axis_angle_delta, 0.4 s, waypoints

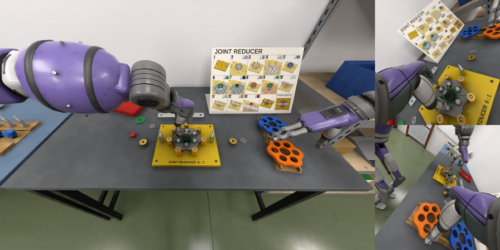R 425 -367 88, 0 -2 -100, 14 99 -2, 96, tips 15 -7 124, 27 143 98, 4 133 118, -10 35 63. L 490 10 104, 0 0 -100, -86 51 0, 30, tips 15 -14 125, 15 -76 126, 6 -43 75, -10 -40 66. Base. Head 0 45. Camera 182 0 417, 71 0 -71, 0 -100 0

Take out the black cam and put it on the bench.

right position: 0.0 0.0 0.0; thumb: 0.0 -0.1 0.0; index: 0.0 0.1 -0.1; middle: 0.0 0.0 0.0; ring: 0.0 0.0 0.1
left position: -0.4 -0.7 -0.4; rotation: -0.88 0.39 -0.28 0.1; gripper: 2.7; thumb: 0.0 -0.3 -0.1; index: 0.0 0.1 -0.1; middle: 0.0 0.0 -0.1; ring: 0.0 -0.1 0.0
head: 0.1 -0.1
